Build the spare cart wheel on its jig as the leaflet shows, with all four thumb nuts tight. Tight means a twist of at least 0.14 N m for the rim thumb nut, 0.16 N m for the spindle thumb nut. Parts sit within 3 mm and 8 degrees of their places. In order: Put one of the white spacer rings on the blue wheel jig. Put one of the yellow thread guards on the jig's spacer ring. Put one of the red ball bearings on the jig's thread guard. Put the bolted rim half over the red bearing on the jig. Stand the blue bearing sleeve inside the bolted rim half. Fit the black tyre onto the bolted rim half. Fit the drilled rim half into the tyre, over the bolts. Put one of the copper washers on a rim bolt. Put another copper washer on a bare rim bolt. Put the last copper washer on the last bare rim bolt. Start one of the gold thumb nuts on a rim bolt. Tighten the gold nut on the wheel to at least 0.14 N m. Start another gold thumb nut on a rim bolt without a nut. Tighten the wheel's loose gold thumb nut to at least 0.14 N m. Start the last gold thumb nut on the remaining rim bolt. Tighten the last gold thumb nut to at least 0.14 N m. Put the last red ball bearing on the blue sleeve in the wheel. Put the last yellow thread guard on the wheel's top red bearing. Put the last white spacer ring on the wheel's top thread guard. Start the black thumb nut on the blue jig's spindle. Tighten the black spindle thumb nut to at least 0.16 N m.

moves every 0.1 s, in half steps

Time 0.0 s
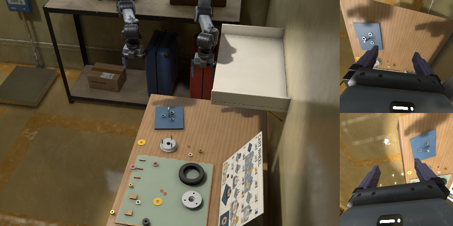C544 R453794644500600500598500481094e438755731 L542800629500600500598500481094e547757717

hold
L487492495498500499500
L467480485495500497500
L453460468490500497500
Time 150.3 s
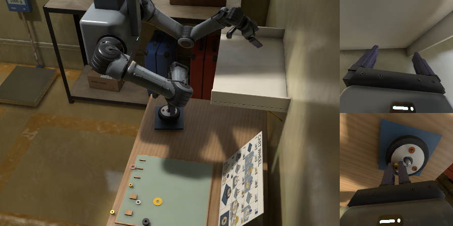C544 R500850614500600500463500593016e509757545 L612755649565571526496469595094e524771681

R500500500500500500515
R500500500500500500509e504494505
hold
hold
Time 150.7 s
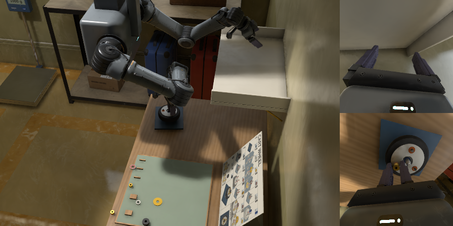C544 R500850614500600500463500593022e510757546 L612755649565571526496469595094e524771681

hold
hold
R500498500
R500480500e512476504
R500466500500492500500e520456509
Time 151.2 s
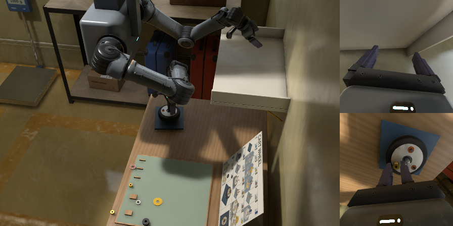C544 R500847614500600500462500593025e511754546 L612755649565571526496469595094e524771681

R502474501500454500500e518458512
R500492500500414500500e515466510
R498500499500398500500e513468514
R500500500498394499500
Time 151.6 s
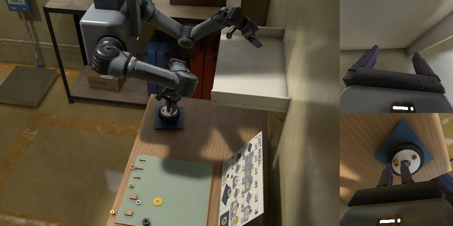C544 R500845614500600500415500552025e514746549 L612755649565571526496469595094e524771681

R502498501500394500500
R500500500499394502500
R501500498500394500500
R500500500500394500500
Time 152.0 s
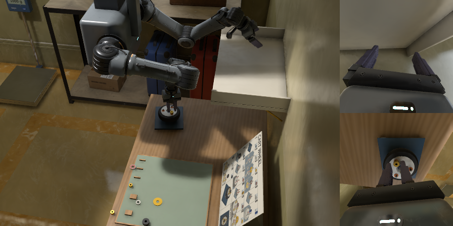C544 R500845614500600500404500473025e517740552 L612755649565571526496469595094e524771681

R500500500500394500500
R500500500500394500500
R500498500500394500500
R500498500500394500500
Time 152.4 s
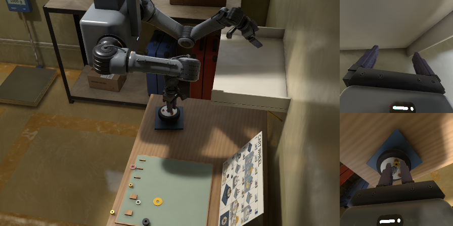C544 R500845614500600500453500412025e518733556 L612755649565571526496469595094e524771681

R500500500500394500500e502488510
R500500500500394500500e500498504
R500500500500394500500e499504497
R500500500500392500500e500500500
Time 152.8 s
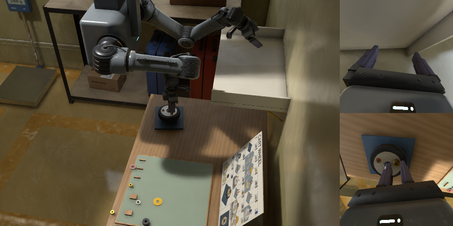C544 R500845614500600500532500405025e519731557 L612755649565571526496469595094e524771681

R500500500500394500500e499502502
R500500500500394500500e499504497
R500500500500394500500e500500500
R500500500500394500500e499504497
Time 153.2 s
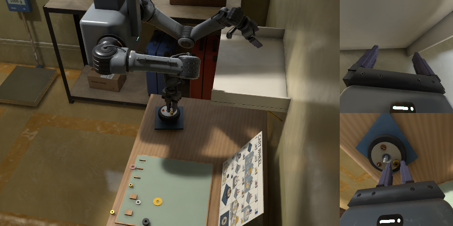C544 R500845614500600500586500450025e519731558 L612755649565571526496469595094e524771681

R500500500500394500500e500500500
R500500500500394500500e500500500
R500500500500392500500e500496504
R500500500500394500500e500496504
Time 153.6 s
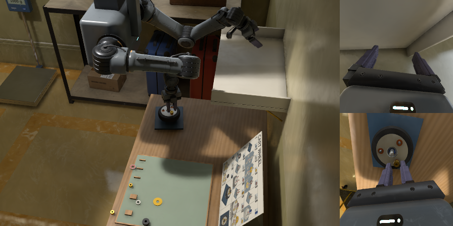C544 R500845614500600500592500538025e519731558 L612755649565571526496469595094e524771681

R500500500500394500500e500500500
R500500500500396500500e500500500
R500500500500404500500
R500502500500420500500
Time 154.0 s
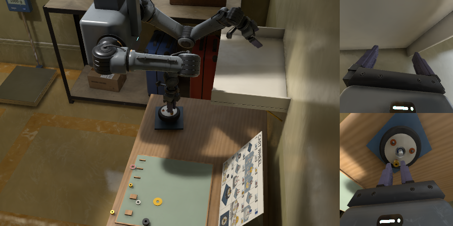C544 R500845614500600500548500588025e519730559 L612755649565571526496469595094e524771681

R500510500500454500500
R500520500
R498524499499498502500
R500518500
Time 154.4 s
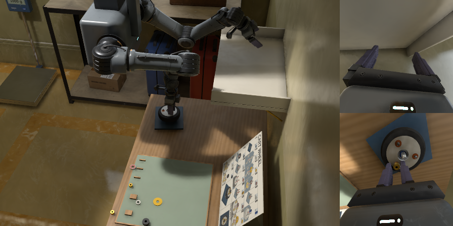C544 R500849614500600500529500596025e519730561 L612755649565571526496469595094e524771681

R502510501
hold
hold
hold
R500500500501500498475
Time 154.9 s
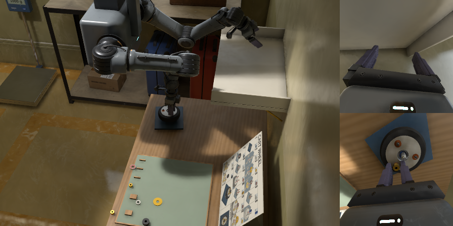C544 R500850614500600500529500596025e518731561 L612755649565571526496469595094e524771681

hold
hold
hold
hold
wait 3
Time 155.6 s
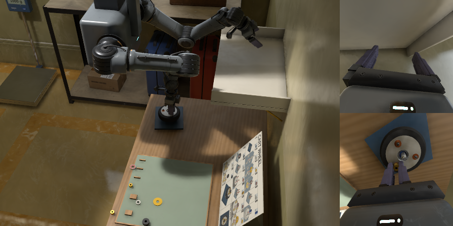C544 R500850614500600500529500596016e518731561 L612755649565571526496469595094e524771681

R498500499499510502500
R498500499499524502500
R500502500500550500500
R500502500500580500500
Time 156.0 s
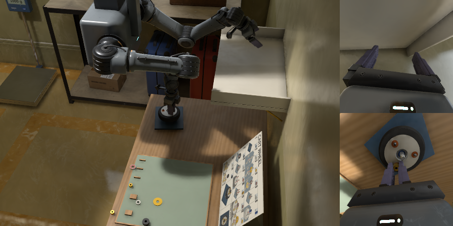C544 R500850614500600500542500591016e518733560 L612755649565571526496469595094e524771681

R500502500500598500500
R501502498500602500500
R501502498500604500500
R501502498500604500500
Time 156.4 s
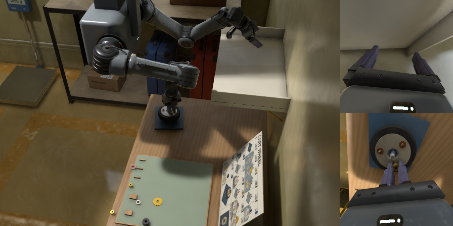C544 R500850614500600500595500530016e516741553 L612755649565571526496469595094e524771681

R501502498500604500500
R498502499498604499500
R498500499498602499500
R501502498500602500500
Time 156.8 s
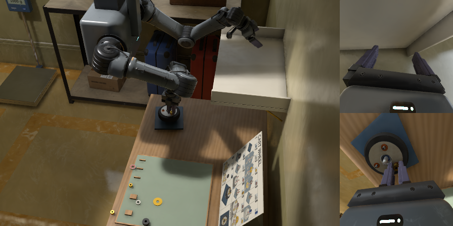C544 R500850614500600500588499453016e513749549 L612755649565571526496469595094e524771681

R501502498500604500500
R500500500500604500500e494512494
R498500499500604500500e498504499
R498500499500602500500e501498503
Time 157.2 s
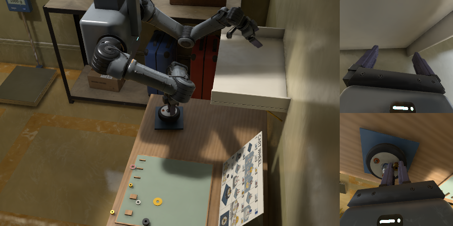C544 R500850614500600500528500404016e511753547 L612755649565571526496469595094e524771681

R498500499500602500500e498502499
R500500500500604500500e501500503
R500500500500604500500e499504502
R500500500500604500500e501500503
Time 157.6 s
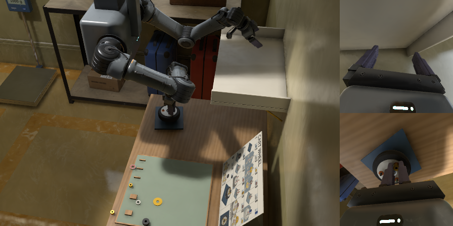C544 R500850614500600500452500412016e511754547 L612755649565571526496469595094e524771681

R500500500500604500500e497504501
R500500500500602500500e501498503
R500500500500602500500e500500500
R500500500500604500500e501498503
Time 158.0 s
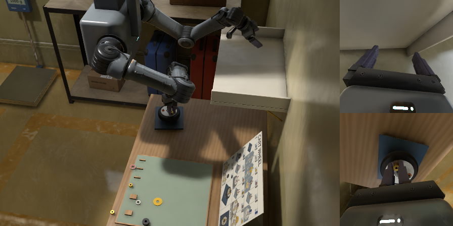C544 R500850614500600500407500463016e511754547 L612755649565571526496469595094e524771681

R500500500500604500500e500500500
R500500500500604500500e503496504
R500500500500604500500e500500500
R500500500500602500500e501498503
